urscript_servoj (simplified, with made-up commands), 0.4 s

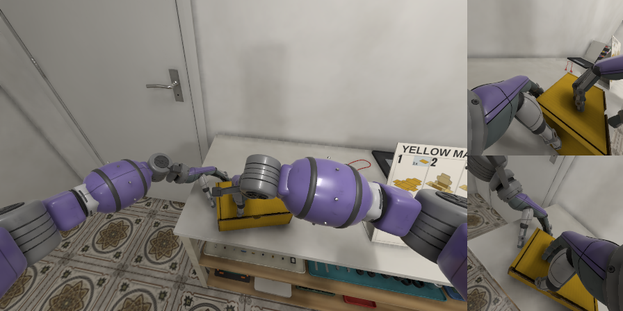R joints 88 27 -81 110 39 -81 72, 466 15 855, -16 4 -99, 97 19 -15, 41, tips 15 19 124, 21 74 125, 4 76 125, -12 76 121. L joints 76 39 -69 70 120 -44 -14, 538 73 814, -37 -64 -67, -88 48 3, 93, tips 15 7 125, 21 -101 125, 4 -101 126, -13 -102 122. Torso joints 424. Base. Camera 173 6 1313, 74 6 -66, 8 -100 0
right: servoj([1.5399, 0.4672, -1.4181, 1.9270, 0.6798, -1.4172, 1.2639])
right: rq_move(145)
right: set_thumb([0.015, 0.019, 0.124])
right: set_index([0.021, 0.074, 0.125])
right: set_middle([0.004, 0.076, 0.125])
right: set_ring([-0.012, 0.076, 0.121])
left: servoj([1.3290, 0.6798, -1.1958, 1.2259, 2.0960, -0.7698, -0.2491])
left: rq_move(8)
left: set_thumb([0.015, 0.007, 0.125])
left: set_index([0.021, -0.101, 0.125])
left: set_middle([0.004, -0.101, 0.126])
left: set_ring([-0.013, -0.102, 0.122])
set_torso([0.424])
set_base([0.000, 0.000, 0.0000])

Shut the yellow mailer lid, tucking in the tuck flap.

right: servoj([1.5404, 0.4574, -1.4165, 1.9042, 0.7033, -1.4201, 1.2490])
right: rq_move(121)
right: set_thumb([0.015, 0.014, 0.124])
right: set_index([0.021, 0.079, 0.125])
right: set_middle([0.004, 0.080, 0.126])
right: set_ring([-0.012, 0.080, 0.121])
left: servoj([1.3292, 0.6789, -1.1949, 1.2237, 2.0972, -0.7717, -0.2513])
left: set_index([0.021, -0.100, 0.126])
